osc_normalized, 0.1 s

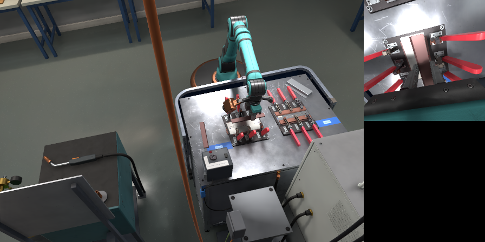R 825 -327 133, 0 1 -100, 97 -26 -1, 30. Base. Camera 1590 -1019 1340, -60 21 -77, 44 90 -9

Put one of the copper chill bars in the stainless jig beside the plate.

[0.000, -0.003, -0.046, 0.000, 0.000, 0.000, 1.00, 0.000, 0.000, 0.000]
